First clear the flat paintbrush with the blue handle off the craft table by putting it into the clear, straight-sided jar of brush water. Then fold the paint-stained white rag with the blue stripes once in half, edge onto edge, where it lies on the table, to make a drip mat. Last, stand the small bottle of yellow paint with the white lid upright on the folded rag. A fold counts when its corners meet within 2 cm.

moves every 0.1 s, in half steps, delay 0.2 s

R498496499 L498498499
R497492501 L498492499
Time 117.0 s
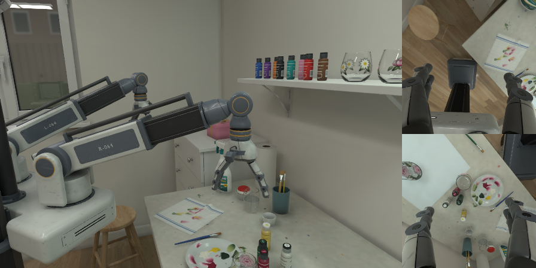C514 R526584429500600500411500545126t500425646i512574647m488574647e502530432 L429569563501600500589500455126t500575645i512426647m488426647e410519550

R497480501e500482500 L497480501e500482500
R497462501e500466500 L497464501e499466502
R498448499e500452500 L497450501e500452500
R498446499e500452500 L496448498e499450502
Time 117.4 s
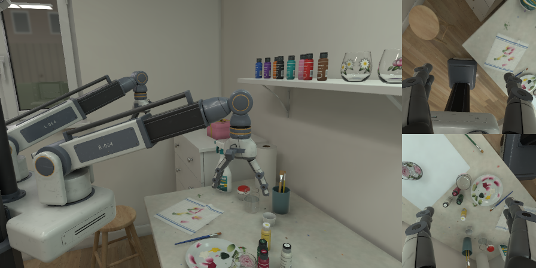C514 R526581429500600500411500545126t500425646i512574647m488574647e502529432 L429567563500600500589500455126t500575645i512426647m488426647e410517550

R498448499e500452500 L496448498e500452500
R496454500e498458499 L497454501e500456500
R496462500e498464499 L497462501e500464500
R498462499e500464500 L497462501e500462500
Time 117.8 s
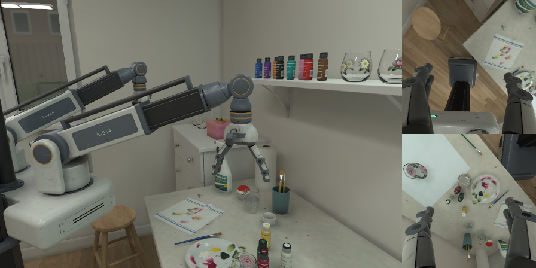C514 R526571429500600500411500545126t500425646i512574647m488574647e503519432 L429557563500600500589500455126t500575645i512426647m488426647e410507550

R498464499e500466500 L498466499e500464500
R498476499 L498478499
hold
R497498501
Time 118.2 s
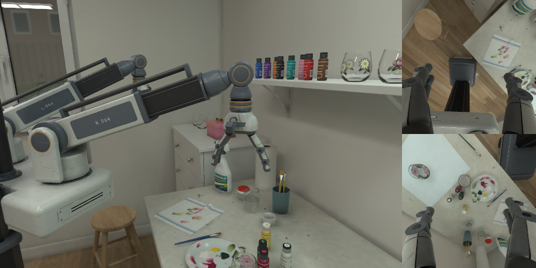C514 R526564429500600500411500545126t500425646i512574647m488574647e502511432 L429550563500600500589500455126t500575645i512426647m488426647e410499550

hold
hold
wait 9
R485518513500506500500t500501500i500499500m500499500
R472542527500514500500t500510500i500490500m500490500
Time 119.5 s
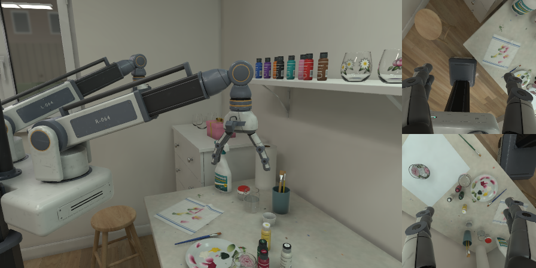C514 R526564429500600500411500545126t500425646i512574647m488574647e502510432 L429549563500600500589500455126t500575645i512426647m488426647e410499550

R462564539500520500500t500512500i500488500m500488500
R456574546500522500500t500511499i500489499m500489499
R453580549500522500500t500508499i500490499m500490499
R451580548500524500500t500506500i500489500m500489500
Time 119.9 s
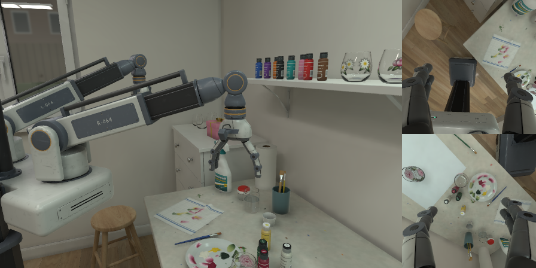C514 R522572434500600500415500552114t500434646i512565647m488565647e498517436 L429549563500600500589500455126t500575645i512426647m488426647e410499550

R451580548500524500500t500506500i500488500m500488500
R451580548500524500500t500506500i500488499m500488499
R451580548500524500500t500507500i500488494m500488494
R453580549501524498500t500508500i500487488m500487488
